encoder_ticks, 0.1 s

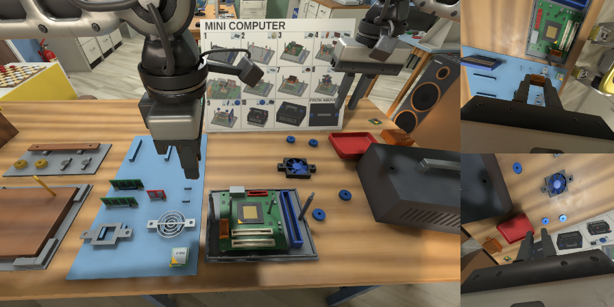R joints 107 53 -95 88 -80 100 -129, 480 -300 147, 0 0 -100, 27 96 0, 17. L joints 110 23 -90 113 -70 90 -4, 334 30 146, 0 0 -100, -100 6 0, 27. Torso joints 379. Base. Head -6 45. Camera 121 -8 370, 71 -7 -70, -10 -100 0
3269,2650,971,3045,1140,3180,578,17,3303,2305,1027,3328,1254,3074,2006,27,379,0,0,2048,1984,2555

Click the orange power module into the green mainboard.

3269,2650,971,3045,1140,3180,578,17,3326,2241,1057,3340,1292,3066,2085,0,379,0,0,2048,1984,2555
